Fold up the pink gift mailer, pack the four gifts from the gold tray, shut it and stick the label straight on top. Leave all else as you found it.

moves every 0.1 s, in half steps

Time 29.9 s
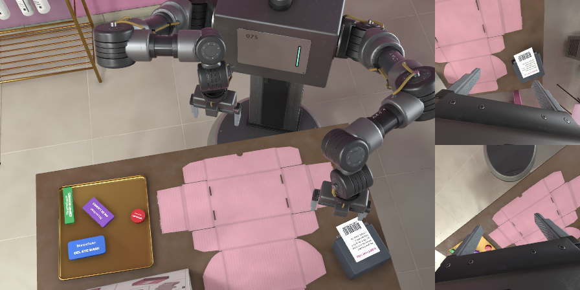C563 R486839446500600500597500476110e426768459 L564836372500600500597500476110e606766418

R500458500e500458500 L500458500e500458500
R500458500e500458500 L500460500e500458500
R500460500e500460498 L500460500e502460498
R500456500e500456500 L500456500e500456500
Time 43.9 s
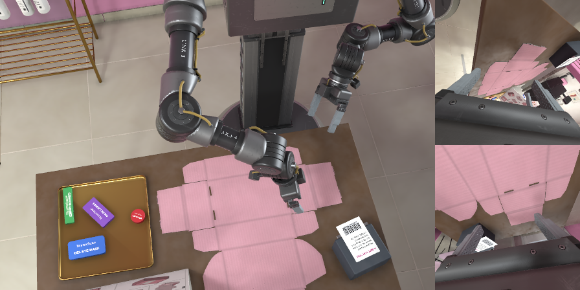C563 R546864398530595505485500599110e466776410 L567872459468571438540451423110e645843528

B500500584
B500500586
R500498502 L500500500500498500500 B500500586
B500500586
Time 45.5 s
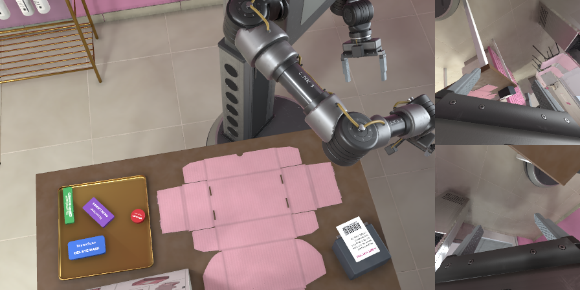C563 R629864437520595523424500565110e564776394 L606872496517571432581451469110e615843602

hold
L500500498
hold
R500500500
hold
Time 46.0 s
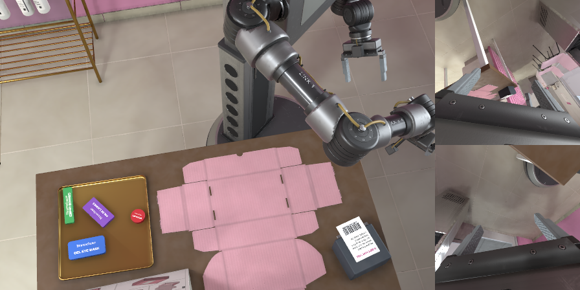C563 R629864437520595523424500565110e565776394 L606872496517571432581451468110e616843602

hold
B498500500
B489500501
B476500502
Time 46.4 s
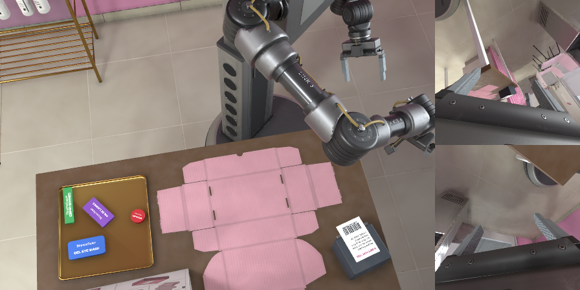C563 R628865438519595524424499565110e564776395 L604872497517571432581451468110e615843603

B461500504
B450500505
B442500506
B438500506
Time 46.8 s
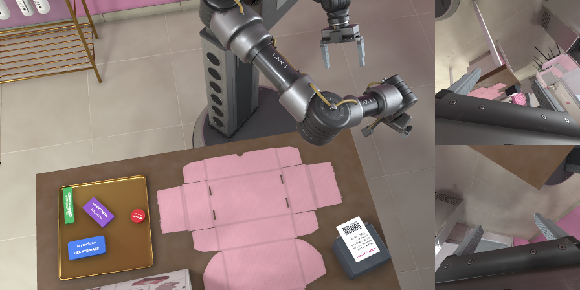C563 R612864454519595524423500564110e551776407 L588872513518571432581451470110e600843616

B436500506
B440500506
B448500505
B459500504
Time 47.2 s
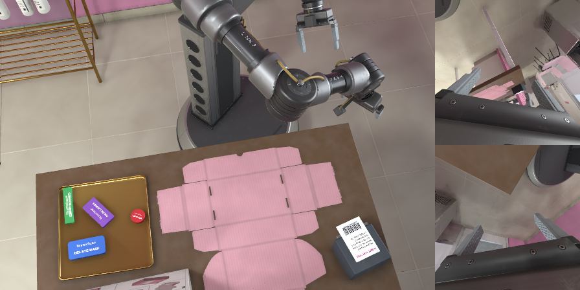C563 R595864470519595524422500563110e534776424 L570871529519571432582450471110e579843633

B472500503
B487500501
B498500495
B502500485
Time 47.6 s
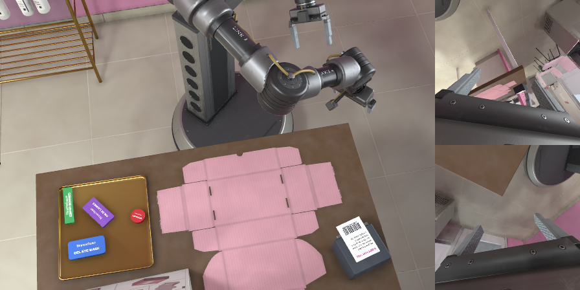C563 R591864473519595524422500563110e528776428 L566872531519571432582450471110e573843638

B503500473
R496498499 B504500461
B505500451
L498500498 B505499442
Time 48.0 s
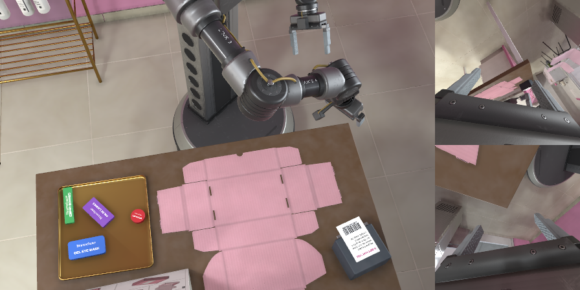C563 R581864461522595521430500571110e516776425 L563872523511571430578450461110e582843629

B506499434
R500500498 B507499428
B508499423
L498498498 B508499419
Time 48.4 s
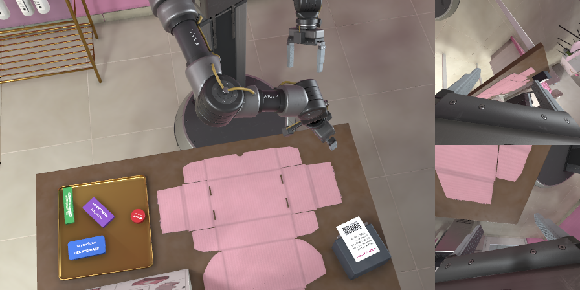C563 R560864443526595516446500584110e490776421 L556872507496571430568451446110e595843608

R498500500 B508499417
B508499418
B508499418
B507499420
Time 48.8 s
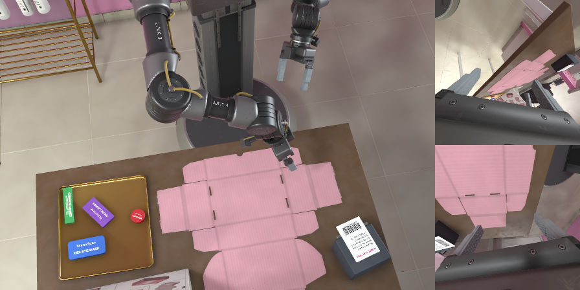C563 R533864429529595510468500595110e459776424 L543872492479571433553451431110e606843581

B507499425
B506499433
L500500502 B506499440
B505499449
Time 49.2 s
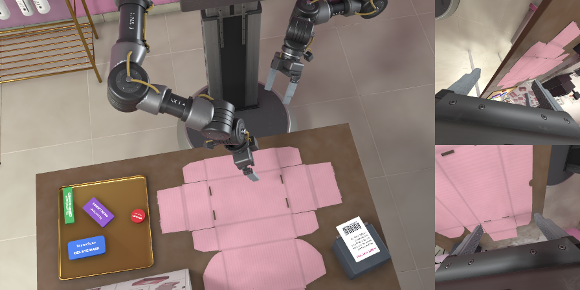C563 R509864423530595504486500599110e435776433 L531872482467571438539451423110e609843557

B504499457
R502500500 B503500469
B502500480
R504500501 L502500502
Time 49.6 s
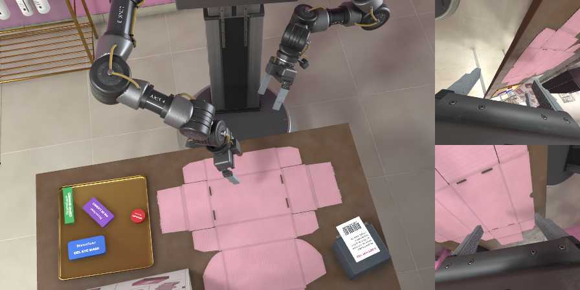C563 R499864421531595502494500600110e424776438 L526872479462571441533451420110e610843545

hold
hold
hold
hold
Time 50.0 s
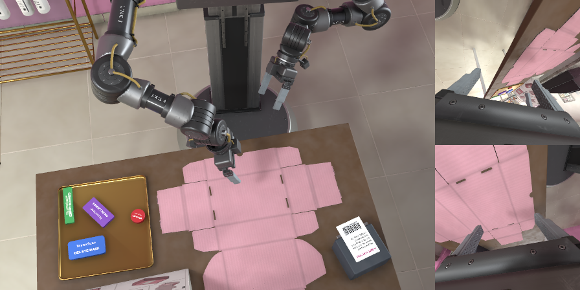C563 R499864421530595502494500600110e424776438 L526872479462571441533451420110e610843545

hold
R501514482496500499460 L498508500500500500460
R504528463492500499460 L498516500500500500460
R506540452490498500460 L498522498500500500460
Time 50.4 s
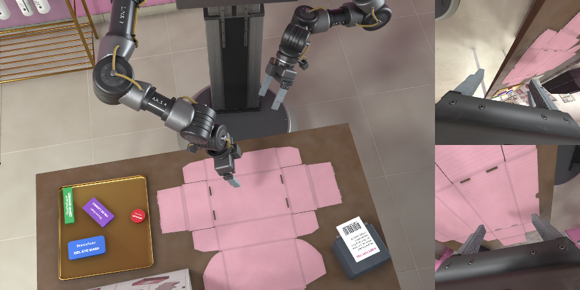C563 R500868417531595499494503600092e425778438 L526874479462571441533451420089e610843544

R508540450490498500460 L497522496500500500460
R508540450489500498460 L499522496500498500460
R508540452487500498460 L498522498500500500460
R506542452487500498460 L498522500500500500460
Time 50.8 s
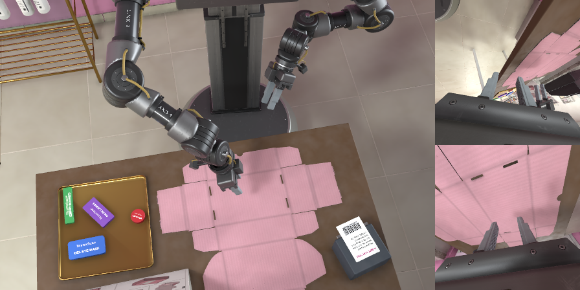C563 R501876407532595492493510599034e430783439 L525878479462571440533450420031e612842542

R508540450488498500460 L498520500500500500462
R508542450490500500500 L496520499
R510542452489500498500 L495520497
R508542452489500498500 L495520497
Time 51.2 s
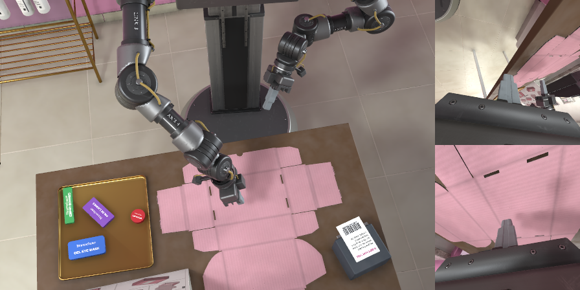C563 R503884397533594486493517598000e437788440 L524882478463571440534450420000e612842541

R506540450487498498500 L498520498
R506540452488498500500 L496522499
R505540459490500500500 L498522498500498500500
R505538473 L496522499
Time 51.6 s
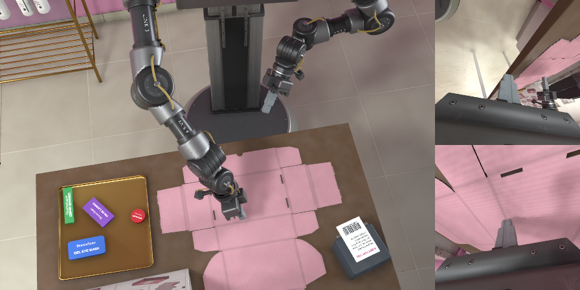C563 R504892388533592480492524597000e446794443 L524887478463571440534450420000e612842540

R503532491 L498522500
R498520514504498501500
R493508532511496502500
R492508546515496504500
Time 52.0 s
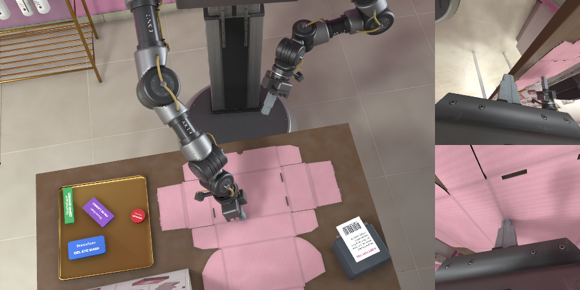C563 R504895391533593484490520597000e450797445 L524889478463571440534450420000e612842540

R489508553517496503500 L500500500
R491508554519494503500
R489508555519494503500e487492496
R491506554519494503500
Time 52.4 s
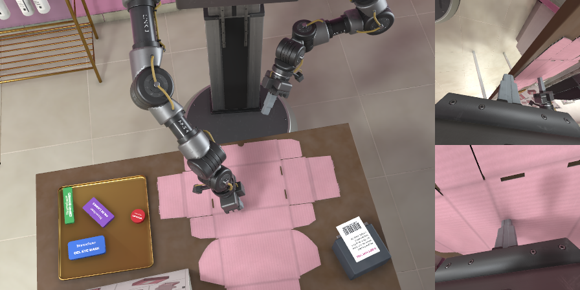C563 R502895400532595495487510599000e446795443 L524889478463571440534450420000e612842540

R491508552519494503500
R492506550517496503500
R492506550513496502500
R492506548
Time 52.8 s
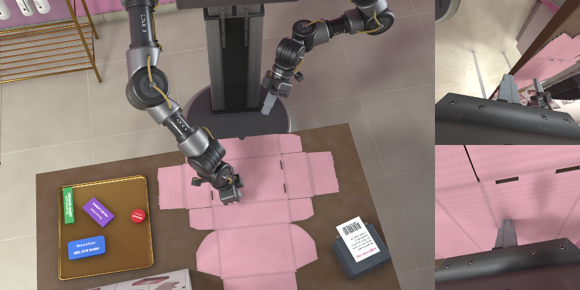C563 R501895409530595504484501599000e443795443 L524889478463571440534450420000e612842540

R492504546
R491504544
R493504544
R493504542
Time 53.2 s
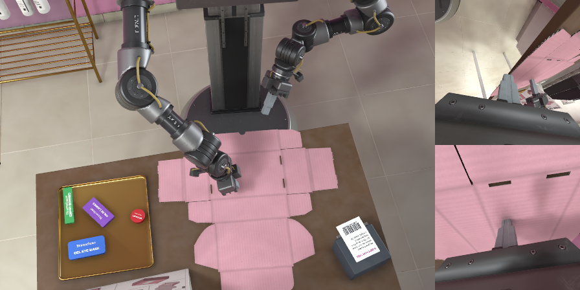C563 R499895417530595504484501599000e436795443 L524889478463571440534450420000e612842540

R493504542
R495504529
hold
R501504504
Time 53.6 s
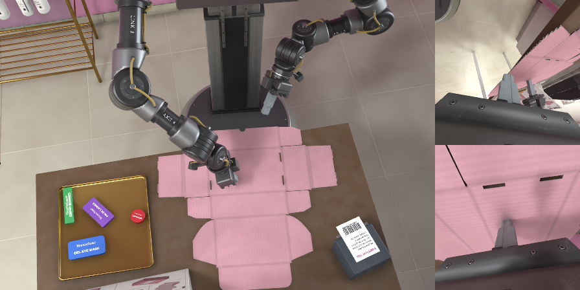C563 R498895422530595505484500599000e431796443 L524889478463571440534450420000e612842540

R500504502
hold
hold
L506524489500502500500
L514548477e522486462
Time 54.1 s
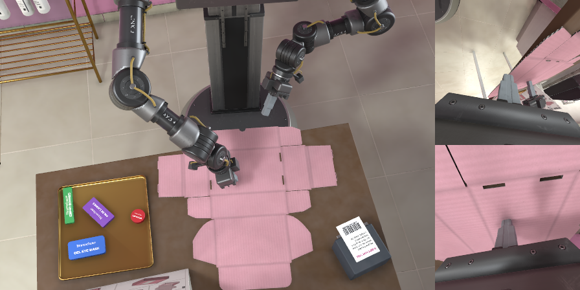C563 R498895422530595505484500599000e431796443 L524892477463571440534450420000e612842539

R500506502 L519558468500504500500e523486455
L515548467e514490463
R500506502 L507536470
L503524473
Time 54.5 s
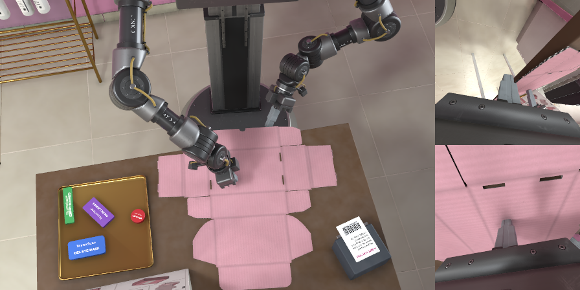C563 R498895422530595505484500599000e431796443 L527900471462571440533450420000e615840531

L501502480
L499480484
L500462488
L501454484
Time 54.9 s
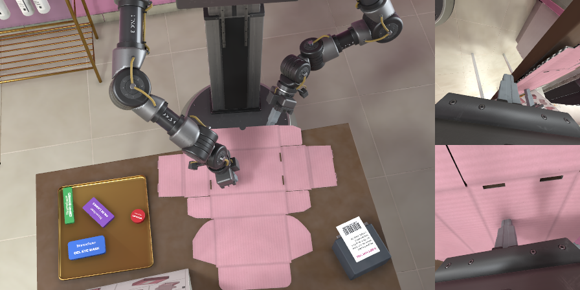C563 R498895422530595504484501599000e431796443 L527897468462571441533451419000e616840529

R501508504 L499448474
L496444464
L495442450
L496446440
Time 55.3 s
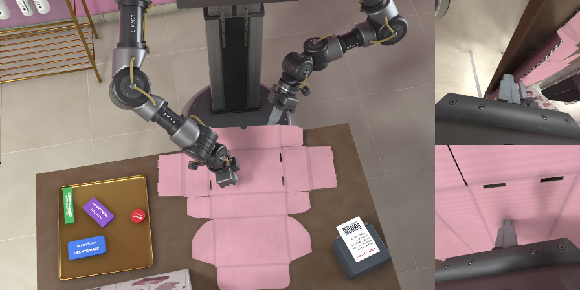C563 R498895422530595504484501599000e431796443 L527887462462571441533451419000e618838525

L499454433e513478433
L500464429500500500500
L498480431505502493500
L499494435510506486500
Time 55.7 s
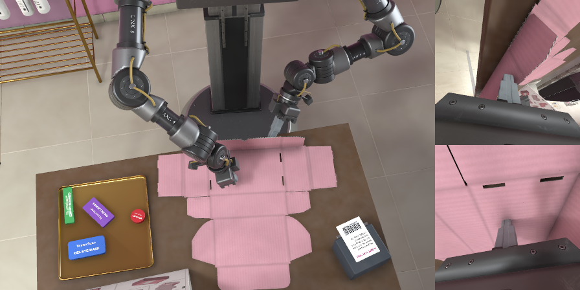C563 R498895422530595504484501599000e431796443 L528882450464574443531452418000e620833512

L500506439515508479500e477466390
L503512445518508475500e461470391
L505510461513506482500e465480425
hold
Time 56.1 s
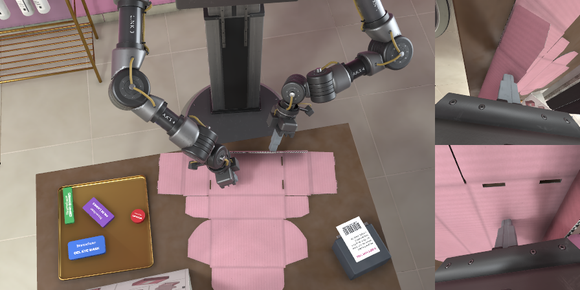C563 R498895422531595504484501599000e431796443 L528883441472583452521456413000e614828493

hold
R501508504502500502500 L502500498500500498500
hold
hold
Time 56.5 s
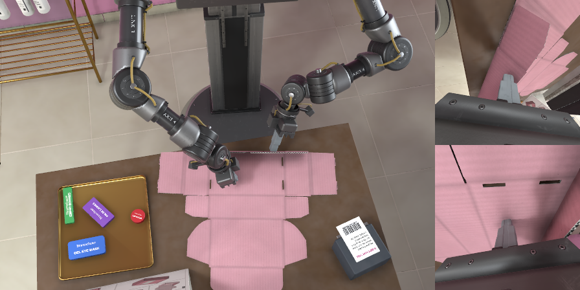C563 R498895422530595505484500599000e431796443 L528883441472583452520456412000e613828492

hold
L497494543511504496514e493484469
L497490588525508492525e476464431
L513500607529510489500e477466439
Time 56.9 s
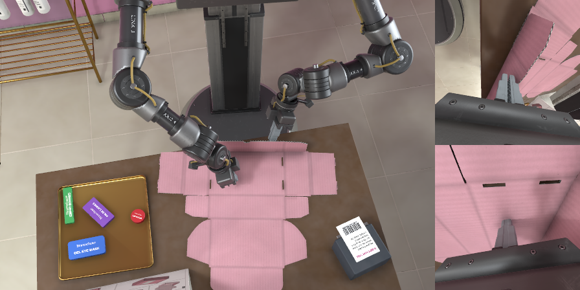C563 R498895422530595505484500599000e431796443 L528882452473588461516464408010e612825487

L528520603529508489540e492478467
L546530587525508492538e523486502
L558528567522506496540e547486526
L565522546518504499534e564486540
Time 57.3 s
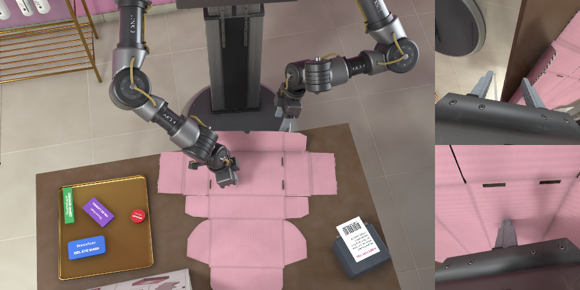C563 R498895422530595505484500599000e432796443 L537887468476594476511478403068e615822485

L562518530514504502500e561480538
L550502495512504500500e547472512
L534486460508504501500
L507478434508502501500
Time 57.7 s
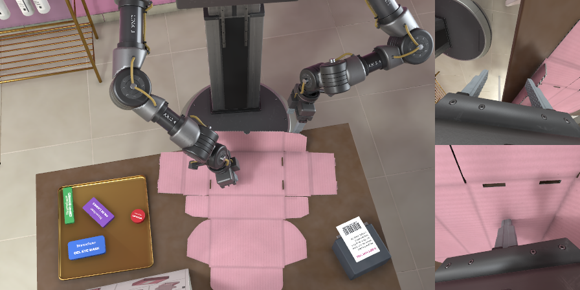C563 R498895422530595505484500599000e431796443 L546886465475595483509485401080e624817489

L482480430512502500500
L453484441516504501500e444472420
L435488454518506501503e432466412
L420496471514506502503e422476422
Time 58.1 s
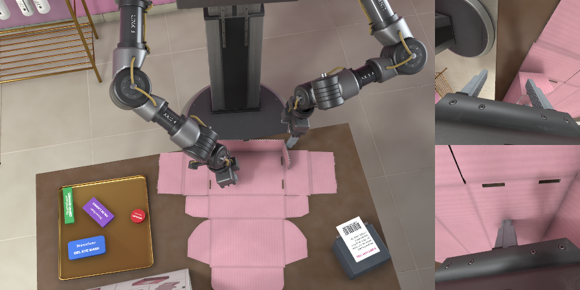C563 R498895422530595505484500599000e431796443 L538884455475597494507496400083e616811475

L414504484510504500471
L433510489506504501500
L461510488504502501460
L485510482500500502471
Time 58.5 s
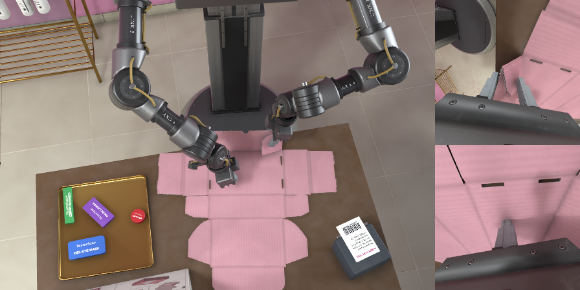C563 R498895422530595505484500599000e431796443 L527885452474597499505501400034e604811467

L488510480500500500490
L493510481500500500490
L494506487500500500474
hold
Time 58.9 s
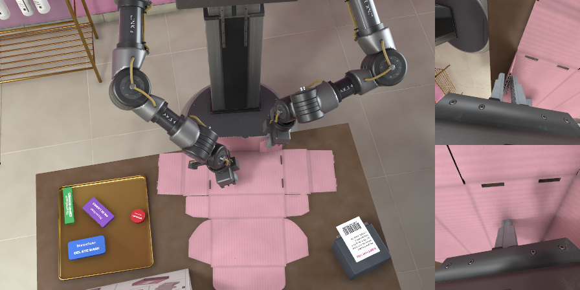C563 R498895423530595506484499599000e431796443 L525886449474597498506500400010e601811466

L500502500
hold
hold
hold
R482466501e470472491
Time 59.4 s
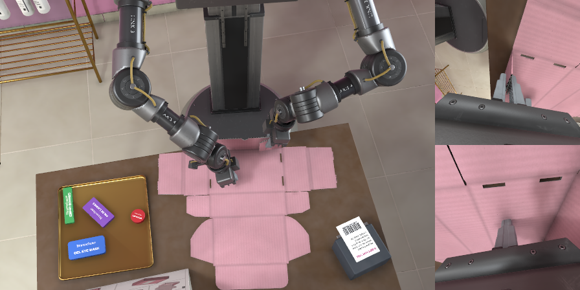C563 R498895423530595506484499599000e431796443 L525887449474597498506499400009e601811466

R463428508498500500515e437448487
R445408520e411438491 L501502504
R434418538500500498536e403448503
R422434554
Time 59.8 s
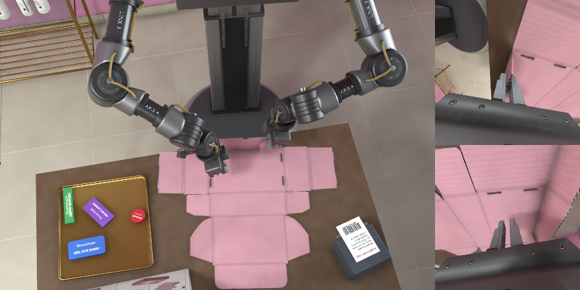C563 R489881427530595505484500599018e417786442 L525887449474597499505500400009e601811466

R416442565502500500539
R415450572
R421456571500502500511
R439474582490508502500
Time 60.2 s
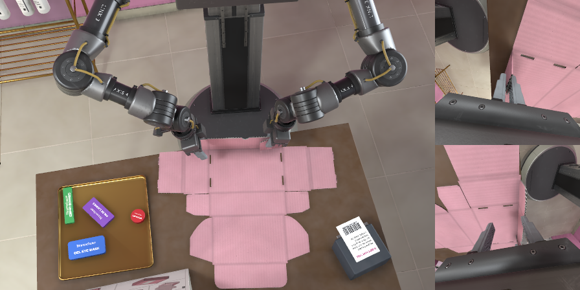C563 R472871440530595505484500599058e396780448 L525887449474597499505500400009e602811466

R460492596482516503500e451508531
R474508610477520506500
R480510607477522506500
R490506571484514503500
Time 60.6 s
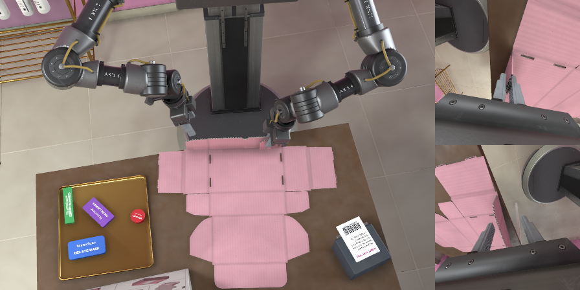C563 R466871460527596488496514599058e390785452 L525887449474597499505500400009e601811466

R497502531
hold
R500502498
hold
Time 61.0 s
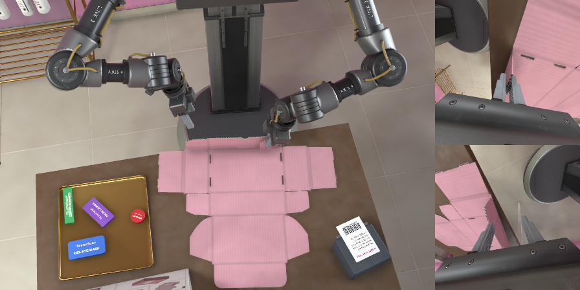C563 R465871464526595484499517599058e391787453 L525887449474597499505500400009e601811466

hold
R507532503500502500500
R513564504500506500500
R513578502
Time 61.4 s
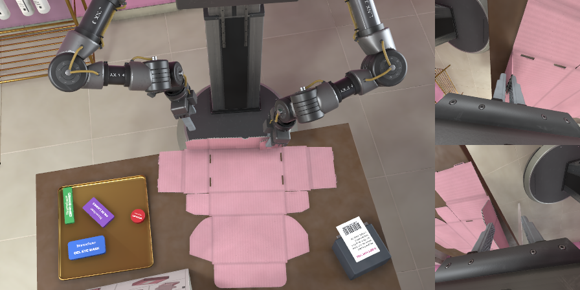C563 R466877465526595484501516599058e391792454 L525887449474596499505500400009e601811466

R507564491500504500500
R496538466502502500500e492510512
R493516438504500499500
R507500424508498499500
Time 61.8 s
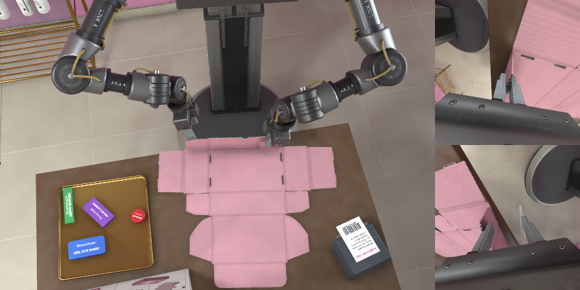C563 R467886461525596484502516599058e390796457 L525887449474596499505500400009e602811466

R530498428512498500500
R553496444516496501500
R571498463516496501500
R578500495514496500500
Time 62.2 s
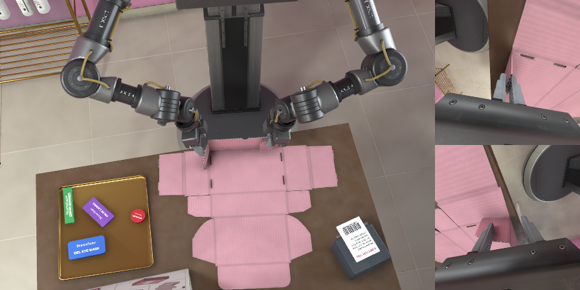C563 R475886447525597496500505600058e401793450 L525887449474596498506500400009e602811466

R578500515510498500484e576506473
R556500521506498499500
R532500511502500500468
R515502505500500500500
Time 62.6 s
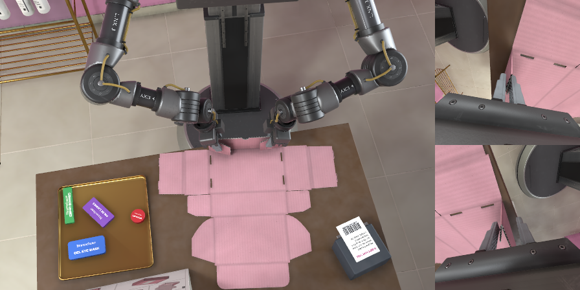C563 R487886450525597501499500600031e412795446 L526887449474597499505500400009e601811466

R511502504500500500469
R508502501
hold
R506502499
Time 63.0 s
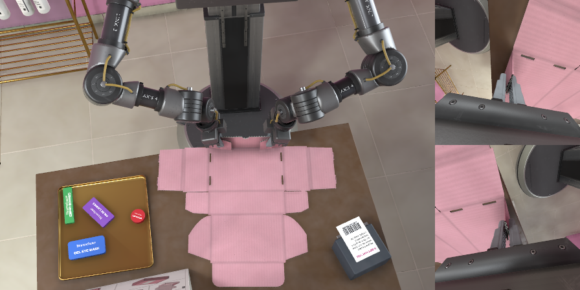C563 R488886450525597500500500600009e414795446 L526887450474597499505501400009e602811466

R506500499
hold
hold
hold
R504500497500496498534
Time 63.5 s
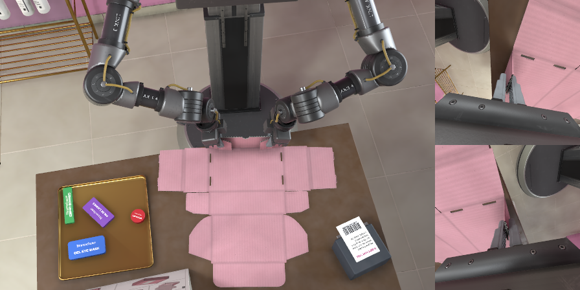C563 R488886450525597500500500600009e414795446 L526887450474597499505501400009e602811466

R503500495
R502500489
R502496486502498500500
R500488486
